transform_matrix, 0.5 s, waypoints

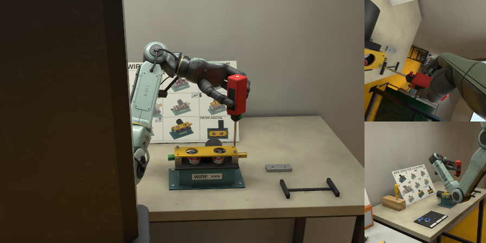R 431 -392 267, -74 -55 -38, 61 -79 -3, 36, tips 19 27 148, 27 82 150, 5 82 149, -16 81 145. Base. Camera -636 -134 699, 91 -9 -42, -10 -99 -1
matrix: 0.289 0.606 -0.741 0.431 0.250 -0.795 -0.553 -0.392 -0.924 -0.025 -0.382 0.267; gripper: 0.036; thumb: 0.019 0.027 0.148; index: 0.027 0.082 0.150; middle: 0.005 0.082 0.149; ring: -0.016 0.081 0.145
base: 0.000 0.000 0.000

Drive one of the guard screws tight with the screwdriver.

matrix: 0.285 0.606 -0.743 0.429 0.256 -0.795 -0.550 -0.392 -0.924 -0.033 -0.381 0.266; gripper: 0.021; thumb: 0.017 0.062 0.138; index: 0.026 0.062 0.144; middle: 0.006 0.073 0.146; ring: -0.016 0.075 0.144
